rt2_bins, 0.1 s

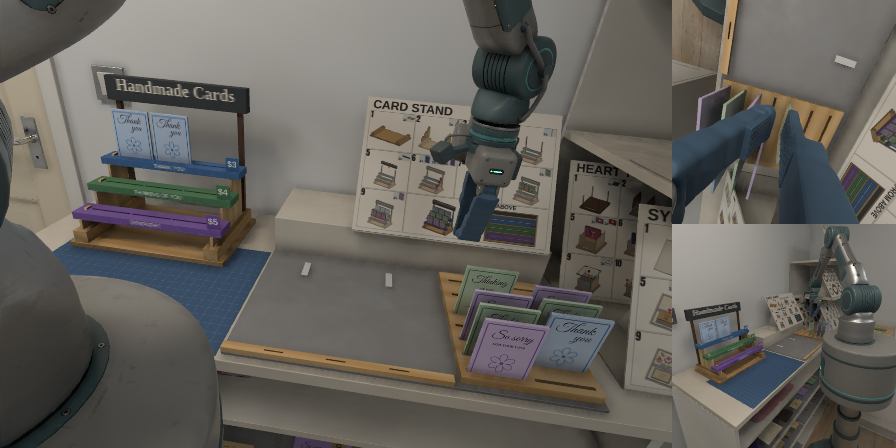R 256 -547 210, 5 -1 -100, 93 -36 5, 11. Base. Camera -216 -193 478, 86 -25 -45, -24 -97 8

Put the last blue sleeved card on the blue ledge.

0 114 115 125 128 128 128 224 128 128 128
